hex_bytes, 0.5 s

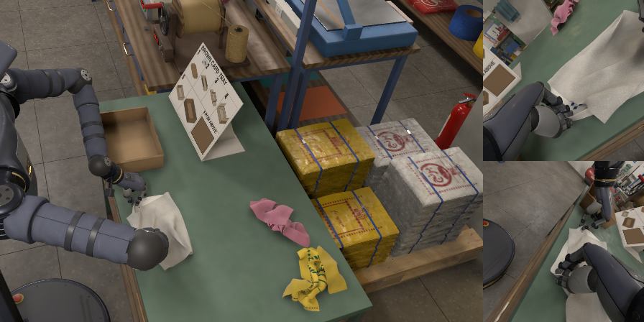R -167 1414 918, 0 100 0, -37 0 93, 1, tips 15 41 125, 24 56 126, 6 59 125, -10 40 65, -21 39 58. L -226 1415 1132, 1 100 0, -96 1 -28, 0, tips 16 -35 124, 24 -48 125, 6 -48 125, -10 -40 63, -21 -39 57. Base. Camera 2270, 8 72 69, 99 -11 0

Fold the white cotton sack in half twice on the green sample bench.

80080D612800800800FFF8118527CA7F57CF7E87FE7D97E68017FF7CD7FD8017E37FD7F760C800800800FFF8008008008008008008008008008018027DC7F97F27D1800800800
